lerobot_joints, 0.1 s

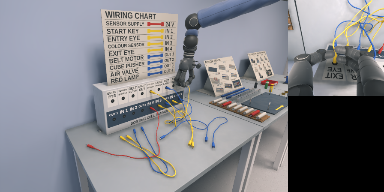R joints 87 68 -106 93 -68 -5 38, 715 -612 175, 7 -2 -100, 25 97 0, 0, tips 0 -14 159, 15 5 160, -15 11 160. Torso joints 846. Base. Camera 294 329 493, 58 -74 -36, -79 -61 -1
{"j1.pos": 86.7, "j2.pos": 68.2, "j3.pos": -106.1, "j4.pos": 92.8, "j5.pos": -67.5, "j6.pos": -5.3, "j7.pos": 38.4, "grip.pos": 0, "thumb_x.pos": 0.0, "thumb_y.pos": -14.0, "thumb_z.pos": 158.6, "index_x.pos": 15.2, "index_y.pos": 5.0, "index_z.pos": 160.0, "middle_x.pos": -15.2, "middle_y.pos": 11.4, "middle_z.pos": 160.0, "t1.pos": 845.9, "forward.pos": 0.0, "left.pos": 0.0, "turn_left.pos": 0.0}

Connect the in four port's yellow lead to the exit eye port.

{"j1.pos": 86.7, "j2.pos": 67.5, "j3.pos": -106.0, "j4.pos": 91.5, "j5.pos": -67.5, "j6.pos": -4.9, "j7.pos": 37.9, "grip.pos": 0, "thumb_x.pos": 0.0, "thumb_y.pos": -8.6, "thumb_z.pos": 155.6, "index_x.pos": 15.2, "index_y.pos": 1.6, "index_z.pos": 158.4, "middle_x.pos": -15.2, "middle_y.pos": 7.2, "middle_z.pos": 157.9, "t1.pos": 845.8, "forward.pos": 0.1, "left.pos": -0.1, "turn_left.pos": 0.0}
